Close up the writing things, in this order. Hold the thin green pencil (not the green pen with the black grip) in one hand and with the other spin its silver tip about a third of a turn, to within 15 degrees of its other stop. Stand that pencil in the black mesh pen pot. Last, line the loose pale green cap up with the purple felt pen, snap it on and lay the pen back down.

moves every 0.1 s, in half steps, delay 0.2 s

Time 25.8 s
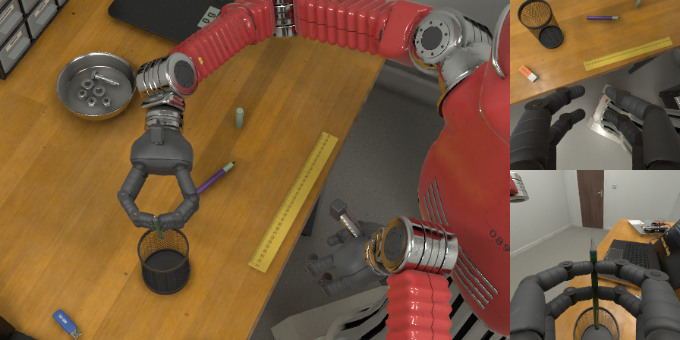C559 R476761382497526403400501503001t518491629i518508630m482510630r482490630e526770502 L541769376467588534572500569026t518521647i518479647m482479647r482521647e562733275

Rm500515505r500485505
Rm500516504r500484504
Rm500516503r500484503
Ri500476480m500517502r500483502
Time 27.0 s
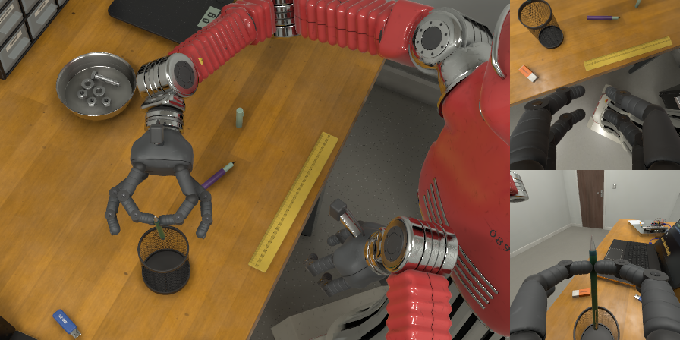C559 R477761382497526403400501503001t518490630i518507630m482565639r482435639e526770502 L541769376467588534572500569026t518521647i518479647m482479647r482521647e562733275

R503558500
R503562500
R503564500
R502564499
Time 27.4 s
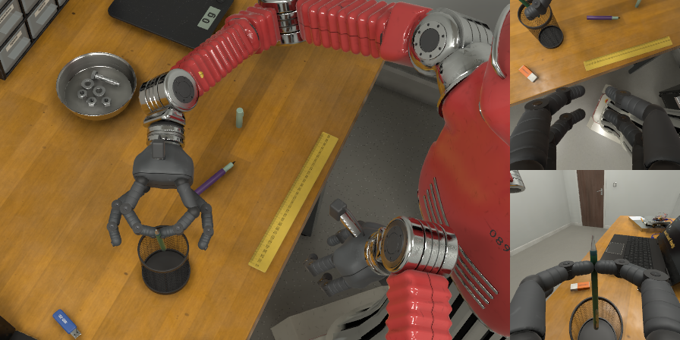C559 R477772382497526403400501503001t518491630i518508630m482566639r482434639e528774501 L541769376467588534572500569026t518521647i518479647m482479647r482521647e562733275

R502558499502498499500
R501544502
R503532500
R501518502
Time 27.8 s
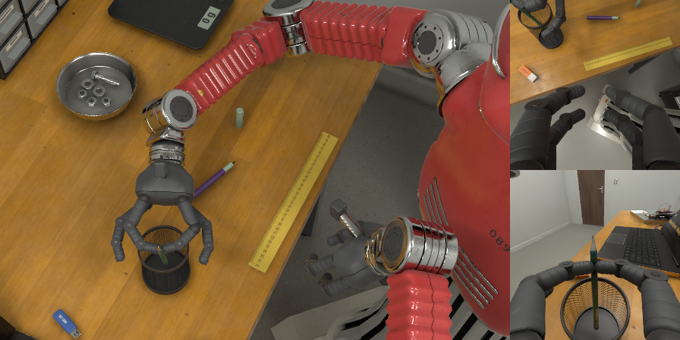C559 R477785382498526403400501502001t518491630i518508630m482566639r482434639e532780500 L541769376467588534572500569026t518521647i518479647m482479647r482521647e562733275

R503512500
R500504500
hold
hold
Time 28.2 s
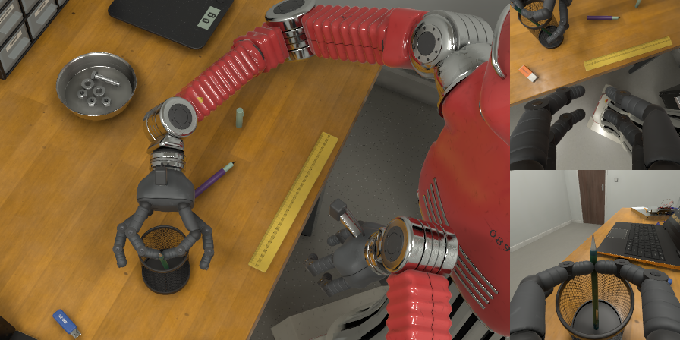C559 R477790382498526404400501502001t518491630i518508630m482566639r482434639e533782499 L541769376467588534572500569026t518521647i518479647m482479647r482521647e562733275

R503496500
Rt500511492i500480485m500505500r500495500
R503498500t500504498i500492496m500502500r500498500
R501500502t500499500i500500501m500499500r500501500
Ri500501500m500499501r500501501
Rt500499499
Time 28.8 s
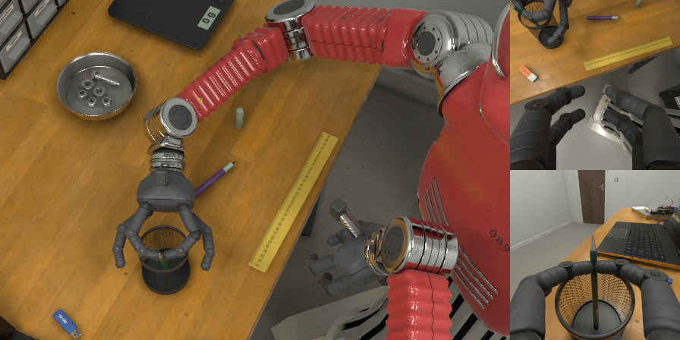C559 R477790382498526404400501502001t518491630i518508630m482569639r482431639e533782499 L541769376467588534572500569026t518521647i518479647m482479647r482521647e562733275

Ri500501499m500502502r500498502
R502496499t500497500i500503500m500504501r500496501
Rt500491501i500510500m500496504r500504504
Rt500485502i500517501m500491505r500509505
